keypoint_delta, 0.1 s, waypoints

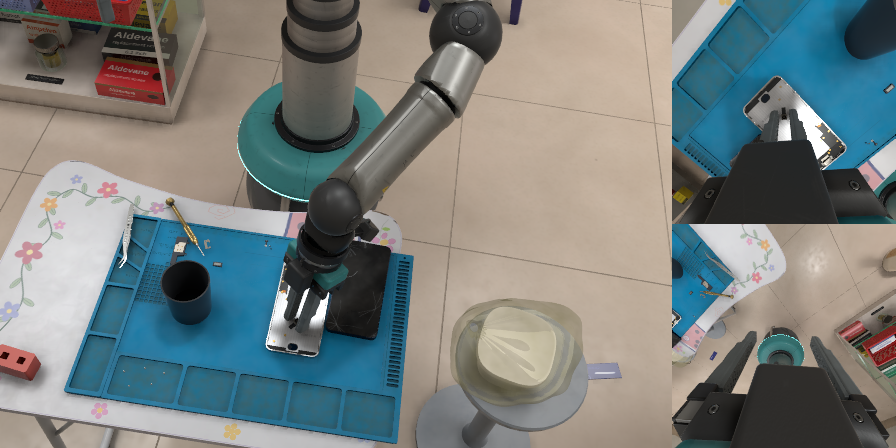R -309 663 845, 0 100 0, -60 0 80, 80. L -3 925 478, -19 97 -17, -67 0 74, 15. Camera 1589, 5 82 57, 100 -6 0

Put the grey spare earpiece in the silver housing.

L498485503501500500501500500
